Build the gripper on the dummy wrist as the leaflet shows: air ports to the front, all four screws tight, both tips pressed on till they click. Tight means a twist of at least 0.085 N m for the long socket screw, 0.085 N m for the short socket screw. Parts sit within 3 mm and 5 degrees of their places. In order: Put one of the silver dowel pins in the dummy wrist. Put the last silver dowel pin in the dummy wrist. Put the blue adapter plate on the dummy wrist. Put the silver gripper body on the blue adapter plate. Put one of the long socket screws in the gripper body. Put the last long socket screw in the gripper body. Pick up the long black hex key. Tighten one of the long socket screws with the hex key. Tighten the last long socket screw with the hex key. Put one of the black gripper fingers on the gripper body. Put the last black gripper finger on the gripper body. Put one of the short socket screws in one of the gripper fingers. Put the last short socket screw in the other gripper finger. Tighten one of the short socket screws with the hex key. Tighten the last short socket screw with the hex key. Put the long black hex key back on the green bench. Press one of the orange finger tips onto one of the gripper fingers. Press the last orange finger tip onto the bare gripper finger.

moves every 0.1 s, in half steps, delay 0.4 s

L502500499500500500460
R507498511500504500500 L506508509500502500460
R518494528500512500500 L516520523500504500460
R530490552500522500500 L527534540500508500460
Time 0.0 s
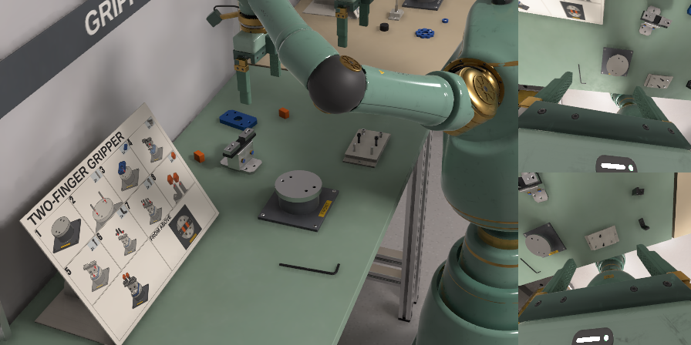C535 R542698657500600500548500588110e593645710 L491687581500600500548500588110e523652519

R540490572500530500500 L537548554500512500466
R549488588500534500500 L547560566500514500500
R556486599500540500500 L551568575500516500500
R556484599500540500500 L554574579502518499500
R551486590499536498500 L557574580502518499500
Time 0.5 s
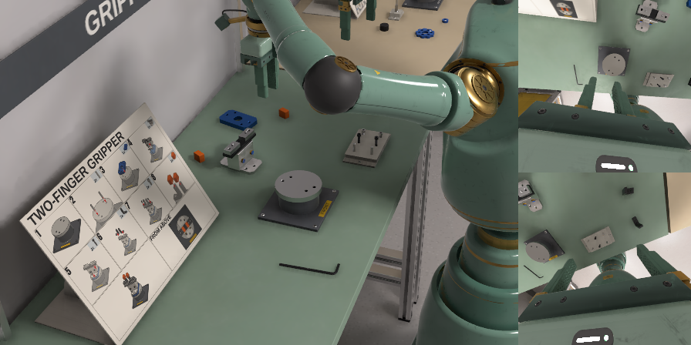C535 R547697666500600500558500582110e598645715 L495693587500600500552500585024e522653521

R543488575499532498500 L555574581502518501500
R534490563502526499500 L555574581502518501500
R527492547502520499500 L557576580502518499500
R519494532502514499500 L557576580502518499500
R511498518 L555576581502518499500
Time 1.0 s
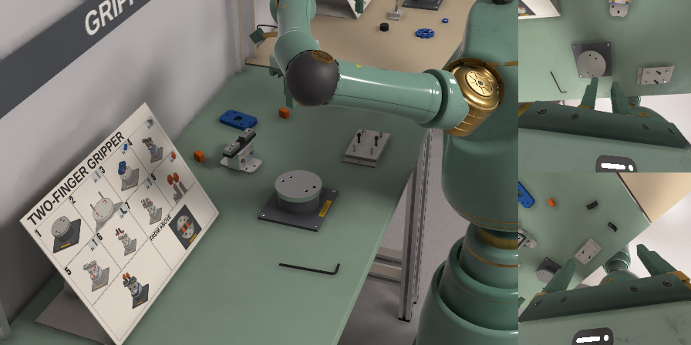C535 R561694691500600499582501557110e620648729 L509712608500600499565501576025e514657533

R504498507499502498500 L555574581502516499500
L551570575502516499500
L547564568502516499500
R501500498 L540554558502512501500
L531542547502510501500
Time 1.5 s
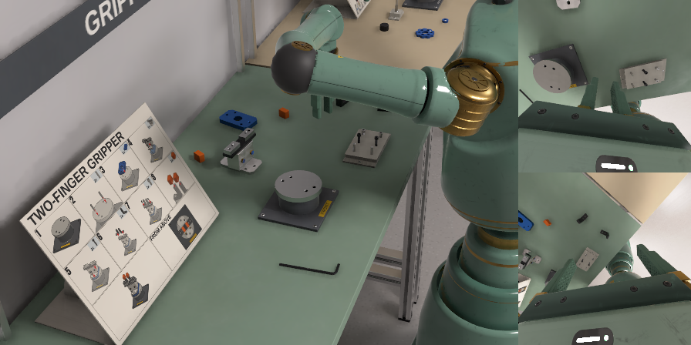C535 R566692700500600500589500545110e631650732 L524733629500600499577500564025e508664558

L524532535502508499500
L517522524
L510512514502502501500
hold
L500500500
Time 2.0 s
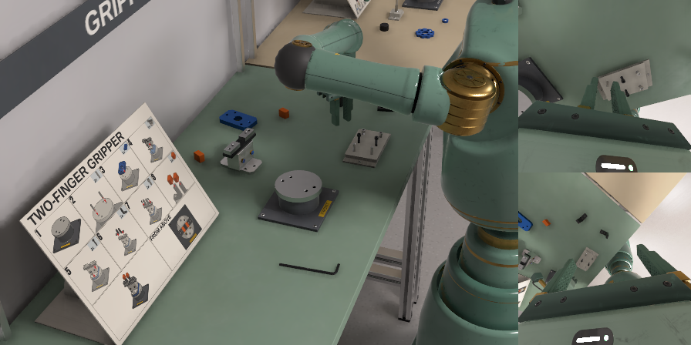C535 R566692701500600500589500545110e631650732 L536748645500600499584500554025e509674579

L499500498500500500500
hold
L500498500 B495499504
B483495513
B469490523
B462488529
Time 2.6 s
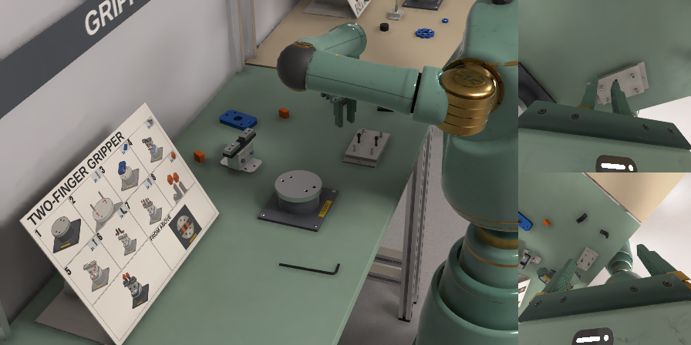C535 R566692700500600500589500545110e631650732 L537751648500600500585500553025e510677583

B463489528
B472491521
B487496510
hold
hold
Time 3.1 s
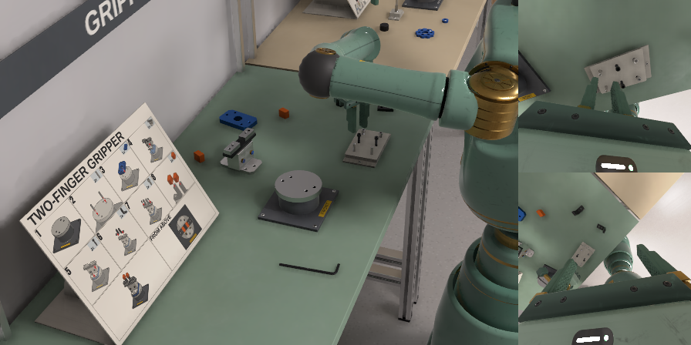C535 R572692694500600499587500550110e635650730 L547751640500600500581500558025e523677574

hold
hold
hold
hold
L502518500
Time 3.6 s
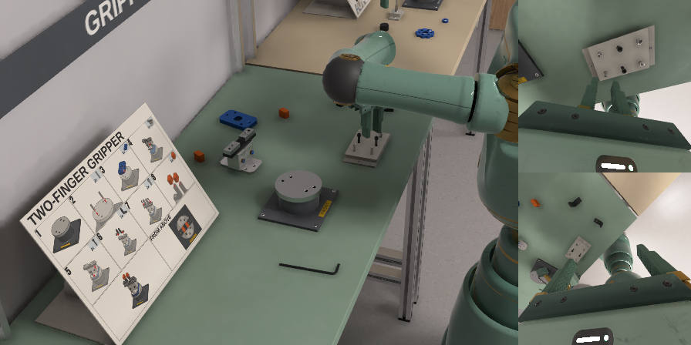C535 R575692691500600499585500553110e637650729 L552751635500600500579500561025e531677568

L504534501
L504542501
L502544500
L502536500
L502524500
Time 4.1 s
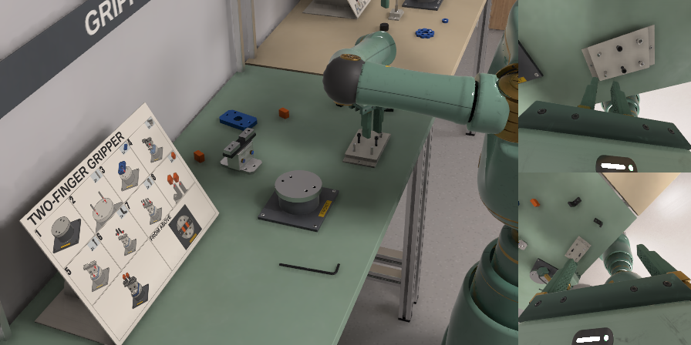C535 R576692690500600500585500553110e637650728 L553752635500600500579500561025e531678568

L502512500
hold
L502500500500500498500
L502500500500500498476
L500498500
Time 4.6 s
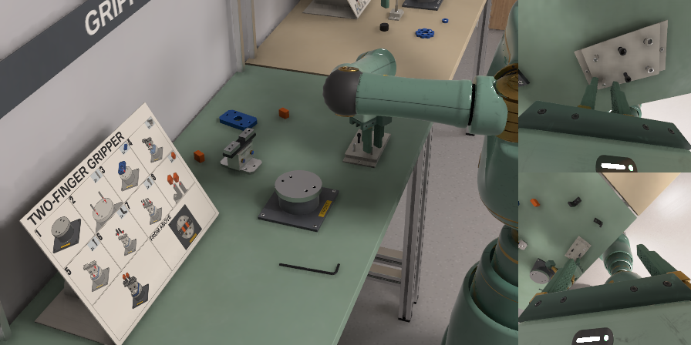C535 R576692690500600500585500553110e637650728 L553763635500600500579500561025e531685570

hold
hold
hold
hold
L502478500
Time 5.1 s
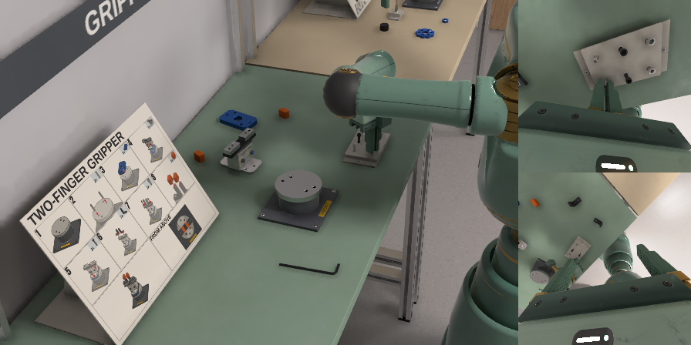C535 R576692690500600500585500553110e637650728 L553763635501600500579500561005e531685570

L499458496
L484452476
L462456452
L442466431
L431474414
L428478408
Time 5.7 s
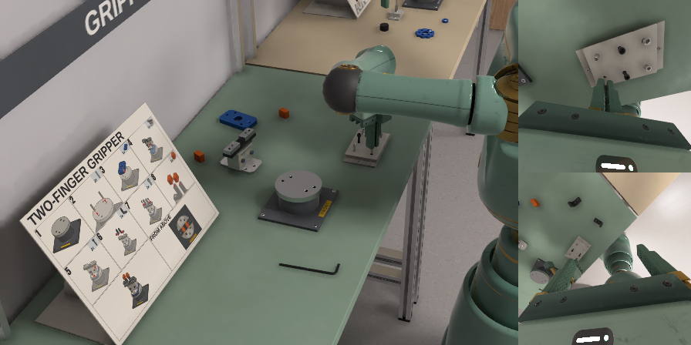C535 R576692690500600499585500553110e637650728 L553759635501600500579500561005e531682569

L426480407
L426482407
L428482408
L433482416498500502500
L441484427
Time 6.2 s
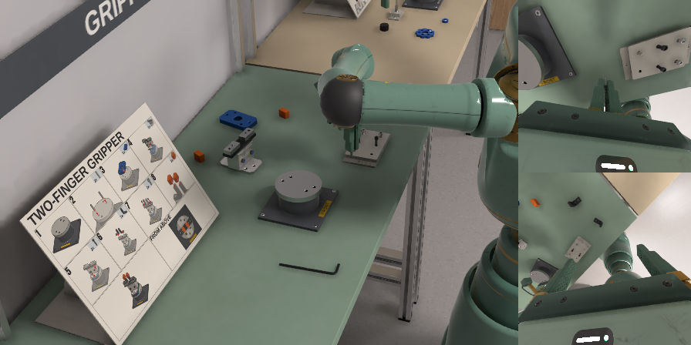C535 R576692690500600499585500553110e637650728 L537750616501600501579499561005e529677546

L451488439
L462490452
L474492466
L484494478
L492498489
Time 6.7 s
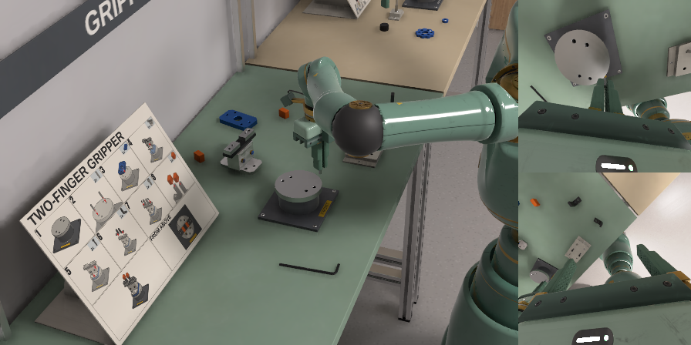C535 R576692690500600499585500553110e637650728 L518745594500600501579499561005e534677523

hold
hold
L500498500
hold
hold
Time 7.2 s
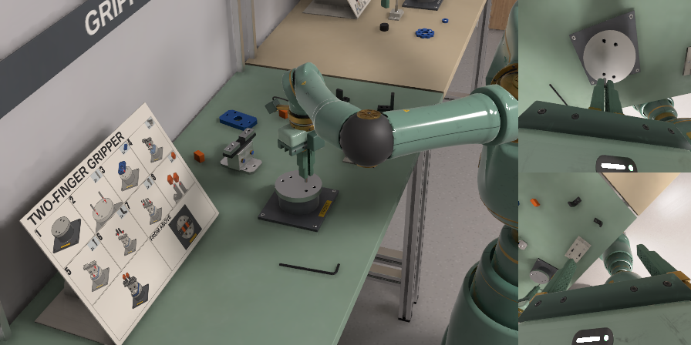C535 R576692690500600499585500553110e637650728 L512743585500600500579500561005e536678518

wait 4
L502498500
hold
hold
L502512498498500498500
L502522498495500497500
L502522500
L502516500
L502508500
hold
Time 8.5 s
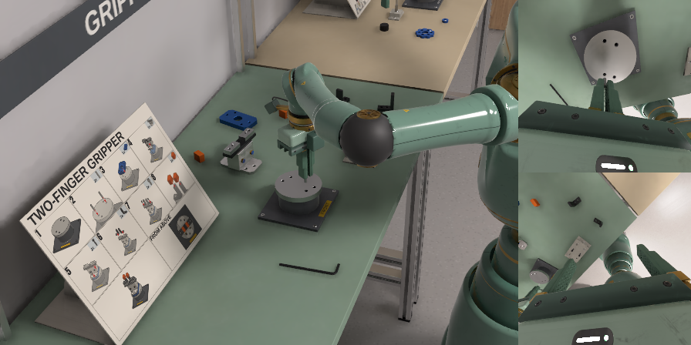C535 R576692690500600500585500553110e637650728 L512744585501600500579500561005e536678518

hold
L500500500
hold
L500502500
L502504500
L502504500
L500504500
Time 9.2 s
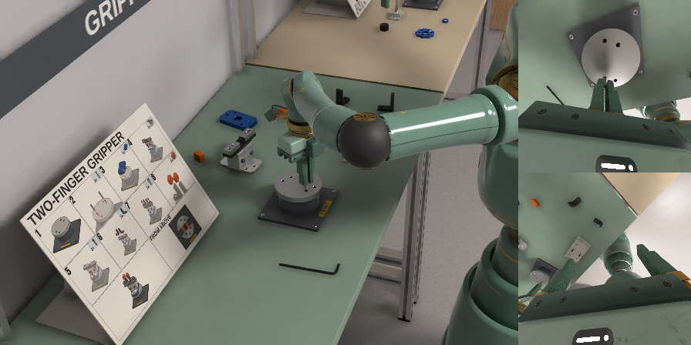C535 R576692690500600500585500553110e637650728 L512748585502600498579500561005e535680519

L500504500
L502504500
L502504500
L502506500
L502508500
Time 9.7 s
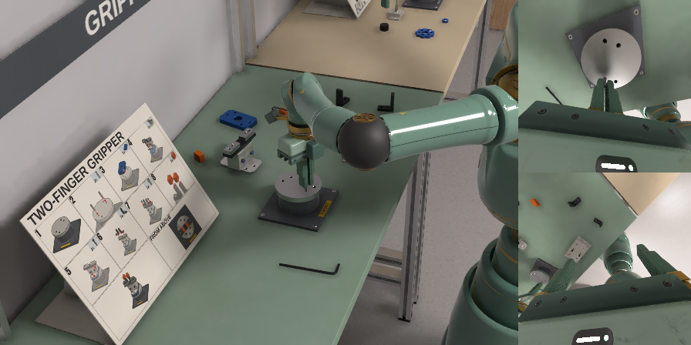C535 R576692690500600500585500553110e637650728 L512750585502600498579500561005e535680519

L502510500
L502510500
L502506500
hold
hold
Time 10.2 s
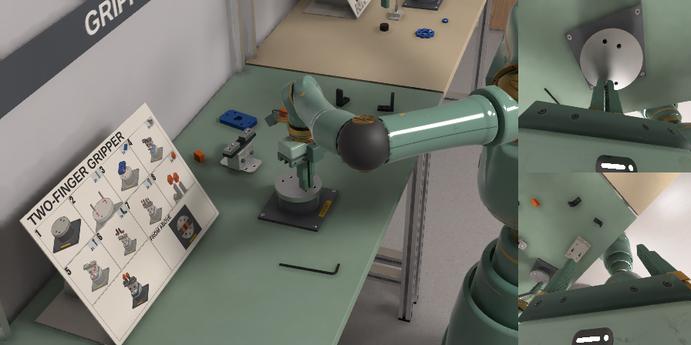C535 R576692690500600500585500553110e637650728 L512751585501600498579500561005e535681519

L500500500500500500500
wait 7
R494512487500500500460 L500500500500500500514
R486528474500498500460 L500496500500500500507
R475544461500498500460 L502482500
R469556450500498500460 L503466495
R464568439500496500460 L508462474
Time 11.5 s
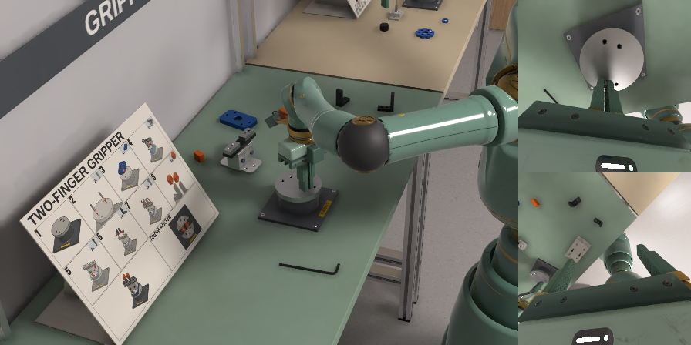C535 R576692690500600499585500553110e637650728 L512752585501600498579500561005e535682519

R458576432500496502483 L515468453502500500500
R456580428500496502500 L515484443
R454580429 L515496445502500502500
R454580431500496502500 L513502457
R456580430 L510502472
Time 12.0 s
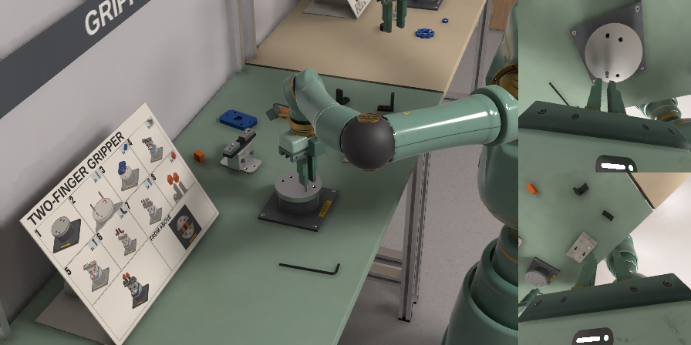C535 R567708677501600500583499556023e624653726 L513745582501600498579500561012e536679517

R454580431498496502500 L504502485
R454578433
R459572438500496502500
R467564445
R472550454
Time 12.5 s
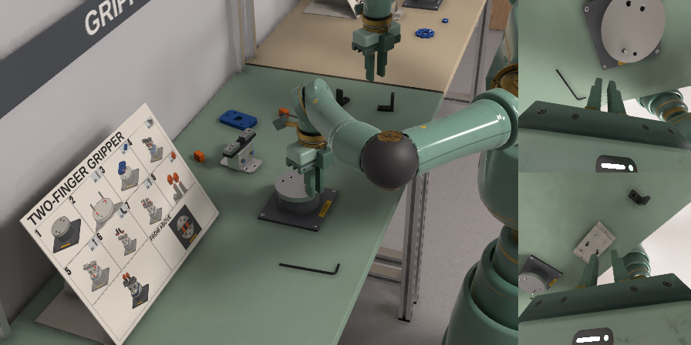C535 R555730658501600500581499558024e602663715 L516745570500600500579500561012e543680504

R476540465498498502500
R484530476
R489518484
R495508493
hold
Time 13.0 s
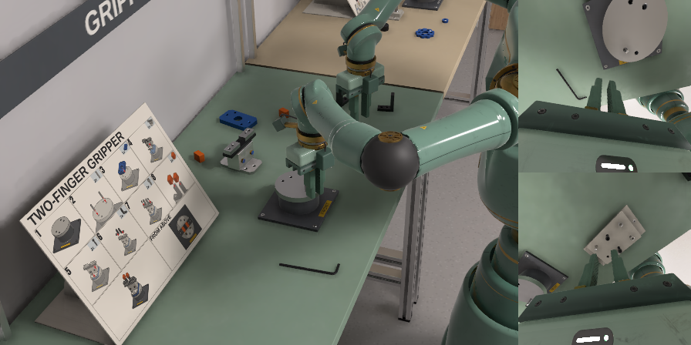C535 R545747642501600500580499560024e588675701 L516745570500600500579500561012e543680504

hold
hold
hold
R499516496502498500500
R497536494
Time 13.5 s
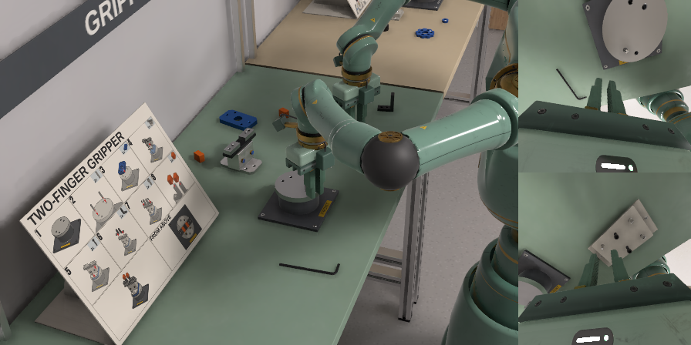C535 R543751639500600500580500561024e585678697 L516745570500600500579500561012e543680504

R497546494500498500500
R497544496
R500536498
R500526498
R502514500
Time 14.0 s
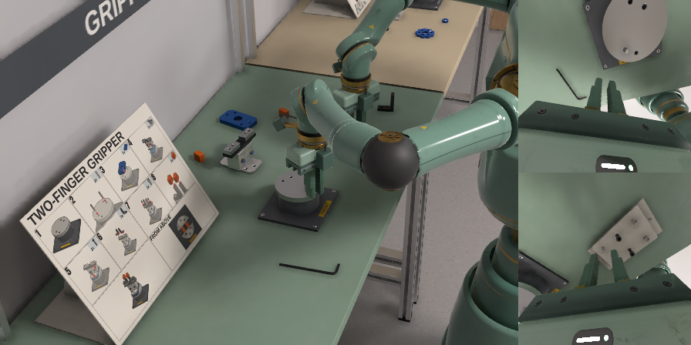C535 R542756639500600500579500561024e584680696 L516745570500600500579500561012e543680504

hold
hold
R500498500500500500476
hold
hold
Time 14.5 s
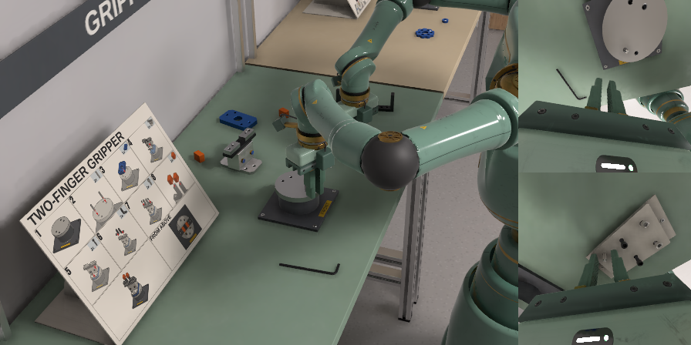C535 R542763638500600500579500562024e583686694 L516745570500600500579500561012e543680504

R502500500
hold
hold
R502478500
R505458503500502500500
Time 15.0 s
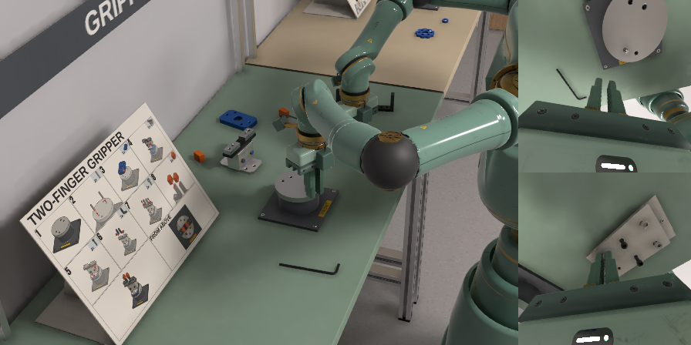C535 R542763638500600500579500562004e583686694 L516745570500600500579500561012e543680504

R519444519500516500500
R535442541500532500500
R546448555500542500500
R551456561500546498500
R548464555500542498500
R540472544502536498500
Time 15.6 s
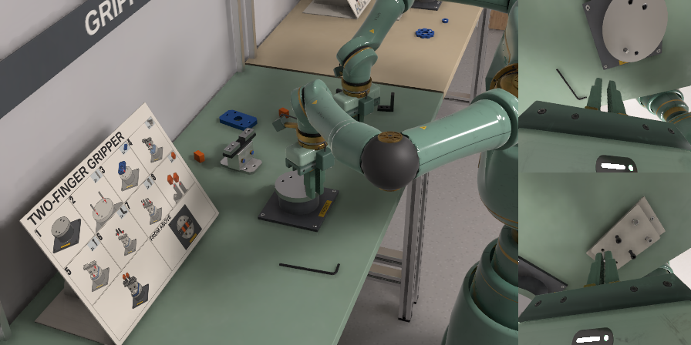C535 R544756640500600500582500558004e585681697 L515745570500600500579500561012e543680504

R528480532502526498500
R518488521500516500500
R510494511500508500500
hold
hold
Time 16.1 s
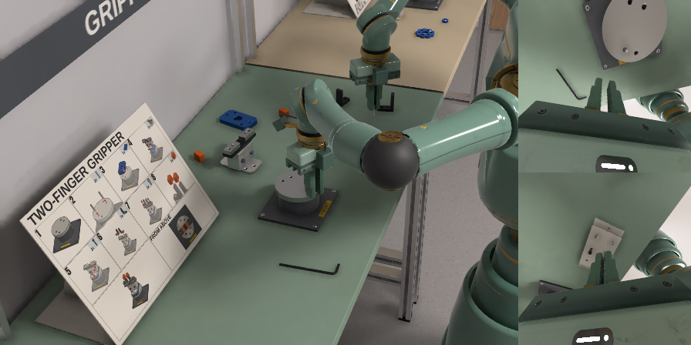C535 R556745654500600500597500523004e597674713 L516745570500600500579500561012e543680504

hold
B501500502
B503501507
B507503514
B511505521
